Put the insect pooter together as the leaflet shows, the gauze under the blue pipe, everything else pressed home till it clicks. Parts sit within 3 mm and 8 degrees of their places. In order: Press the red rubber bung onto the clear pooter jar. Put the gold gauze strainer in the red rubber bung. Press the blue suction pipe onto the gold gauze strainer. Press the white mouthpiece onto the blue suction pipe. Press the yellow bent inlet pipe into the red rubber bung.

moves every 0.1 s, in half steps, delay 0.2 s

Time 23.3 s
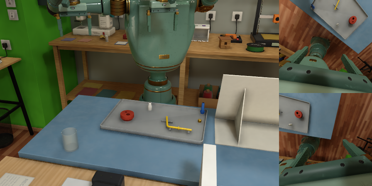C524 R425561543500600500401500484110e391538598 L520561560500600500401500484110e591500576

hold
L509492503
L519482504
R501498501 L536470506
L553460508
L568452512
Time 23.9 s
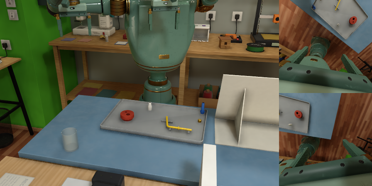C524 R425561543500600500401500484110e391538598 L523559561500600500401500484110e593499576

L577446514
L578446516
L575452513
L564460511
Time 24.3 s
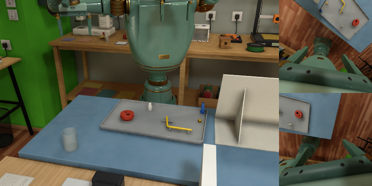C524 R425561543500600500401500484110e391538598 L537549563499600499401499484110e605494582

L550470508
L530482506
L514492502
hold
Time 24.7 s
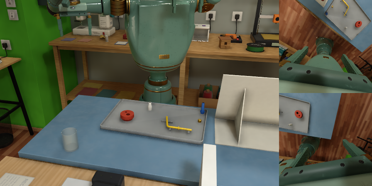C524 R425561543500600500401500484110e391538598 L549542565499600500401499484110e617491590

hold
hold
B502499501
B506496505
L499500499 B512492509
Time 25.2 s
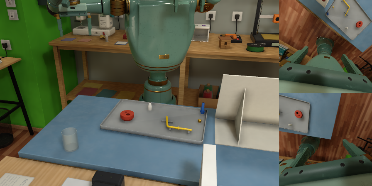C524 R425561543500600500401500484110e391538598 L550541565500600500401500484110e618491591

B517489513
B522486517
B525484519
B527483520
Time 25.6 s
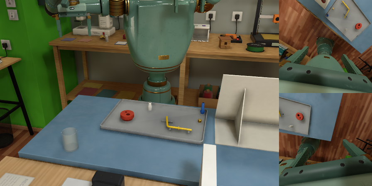C524 R426560536500600499402500482110e390538590 L550541561500600500402500482110e617491588

B527483520
B525484519
B522486517
B518489514
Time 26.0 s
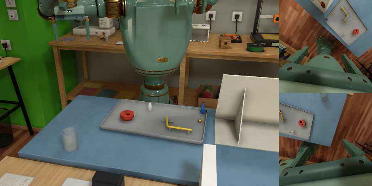C524 R427561519500600500403500476110e389538571 L550541551500600500403500476110e615491582

B512492509
B506496504
hold
hold
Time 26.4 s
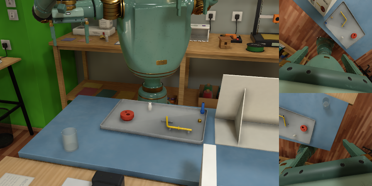C524 R429561506500600500404500472110e388538557 L550541543500600500404500472110e614491578

hold
hold
hold
hold
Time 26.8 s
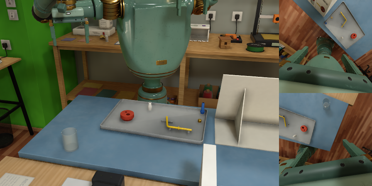C524 R429561506500600500404500472110e388538557 L550541544500600500404500472110e614491577

hold
R500502500 L500502500
R500516500e500510500 L501516499e504524490
R500532500e497524500 L501534499e508548483
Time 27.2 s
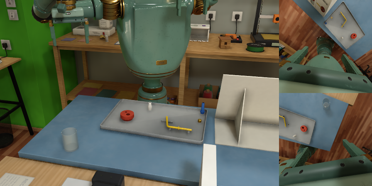C524 R429561506500600500404500472110e388538557 L550541544500600500404500472110e614491577

R501546499e497538500 L501548499e508560480
R501552499e497542500 L501550499e508560480
R500550500e497542500 L499548501e508556480
R500538503e497538500 L499538504e507548484
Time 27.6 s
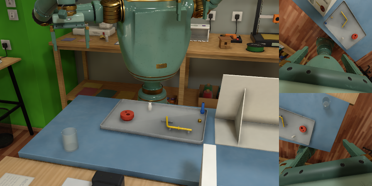C524 R429567506500600500404500472110e388542557 L550548543500600500404500472110e616499574

R499522504e500532497 L499522504e503536491
L500506503
hold
hold
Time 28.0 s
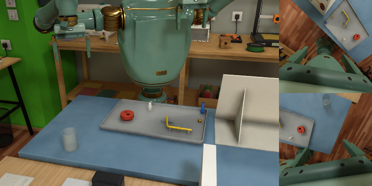C524 R429575506500600500404500472110e388550557 L550556543500600500404500472110e617509571

hold
hold
R517512499500500500497
R537528502500500500491
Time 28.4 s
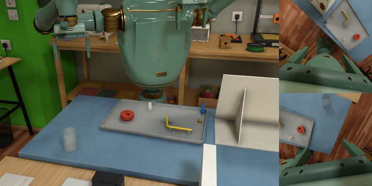C524 R429575506500600500404500472110e388551557 L550556544500600500404500472110e617509571

R558548502
R574562500500500500493
R582572500
R585578503499500499494
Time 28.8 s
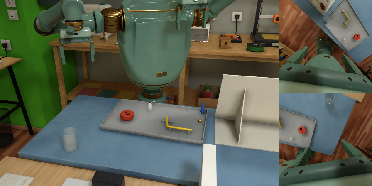C524 R436581506500600500404500472101e389552554 L550556543500600500404500472110e617509571

R585580503e534550452
R585580500499500499493
R582582500
R578584502
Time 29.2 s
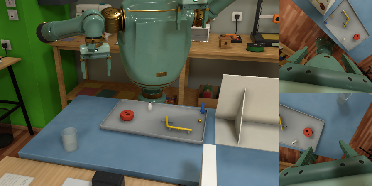C524 R453597506500600500404499472088e395560545 L550556543500600500404500472110e617509571

R575584499
R571584498
R559580498e548566484
R547572500501500499503e541562494
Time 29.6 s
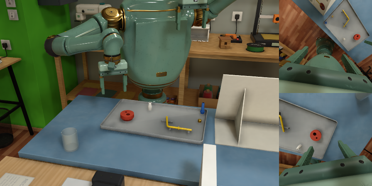C524 R469614506500600500404500472081e405572535 L550556543500600500404500472110e617509571

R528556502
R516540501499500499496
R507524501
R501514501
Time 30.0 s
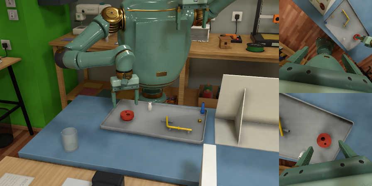C524 R479629506500600501404500472084e413584533 L550556543500600500404500472110e617509571

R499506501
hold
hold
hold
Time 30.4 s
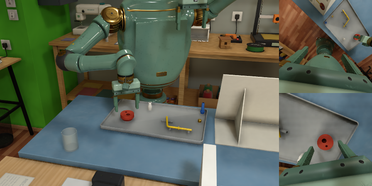C524 R480633506500600500404500472080e414587534 L550556543500600500404500472110e617509571

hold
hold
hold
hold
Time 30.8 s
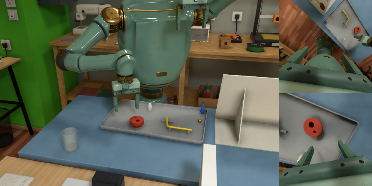C524 R480633506501600500404500472080e414587534 L550556543500600500404500472110e617509571

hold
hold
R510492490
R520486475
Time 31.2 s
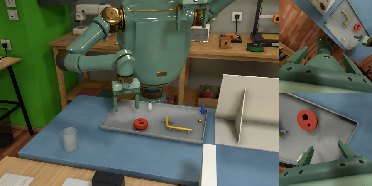C524 R480633506501600500404500472080e414587534 L550556543500600500404500472110e617509571

R534482461
R542486452
R541492453
R533500459
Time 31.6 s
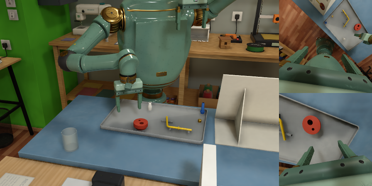C524 R484631502500600500404500472080e418586530 L550556543500600500404500472110e617509571

R520506472
R512510484
R505512494
R501510499
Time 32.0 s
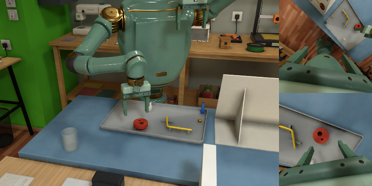C524 R491631493500600500404500472080e427587525 L550556543500600500404500472110e617509571

hold
hold
hold
hold
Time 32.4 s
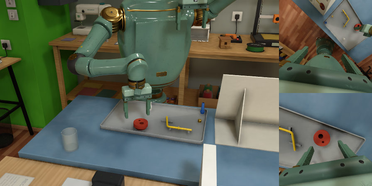C524 R492633492500600500404500472080e428588526 L550556543500600500404500472110e617509571

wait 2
R507490493
R515482484
R518488481e525500488
R515502484e524510495
R508510491
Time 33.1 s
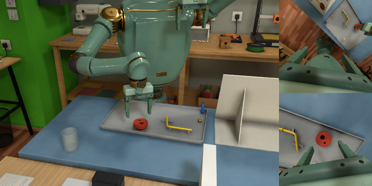C524 R494631490501600500404500472080e430587524 L550556543500600500404500472110e617509571

R503510497
hold
hold
hold
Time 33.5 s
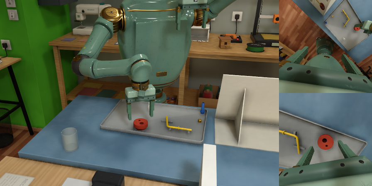C524 R495633488500600500404500472080e433589524 L550556543500600500404500472110e617509571

hold
R499516499
R499532499
R499534501
R499524501
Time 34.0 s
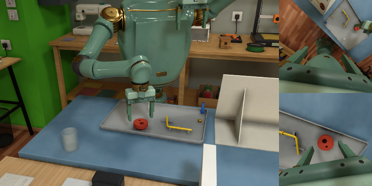C524 R495635488500600500404500472080e433590524 L550556543500600500404500472110e617509571

R500516500
R500512500
hold
hold
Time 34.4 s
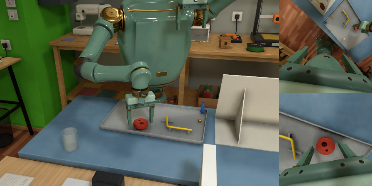C524 R495640488500600500404500472080e434593526 L550556543500600500404500472110e617509571

hold
R500500503500500500460
R499500501500500500460
R500500500500500500460
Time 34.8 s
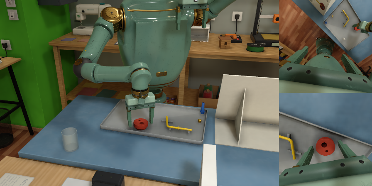C524 R495640488501600500404500472078e434593526 L550556543500600500404500472110e617509571

R500500500499500501490
R497492500499500501490
R493476499500500500490
R477462489500496500500
